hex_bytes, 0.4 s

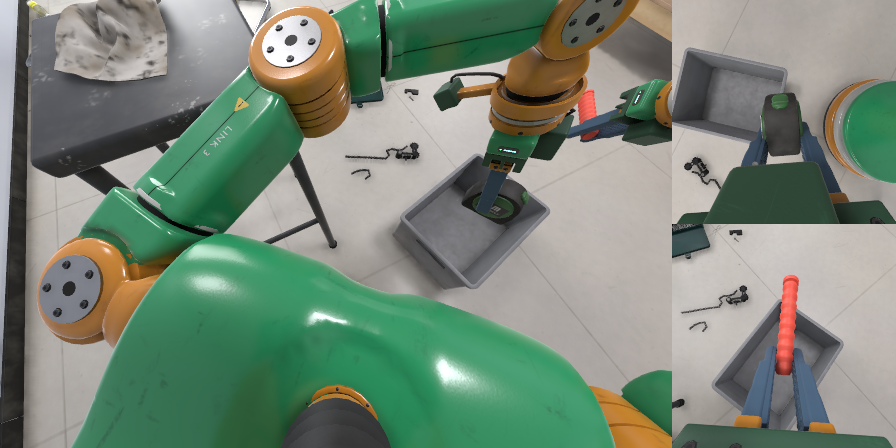R 443 320 297, 16 87 46, 94 0 -33, 17. L 238 310 167, 29 94 -18, -54 1 -84, 32. Head 19 69. Camera 837, 0 93 36, 100 0 0

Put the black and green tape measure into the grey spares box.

7107FB9B0800800800FEC7588079CE800800800BA8800800
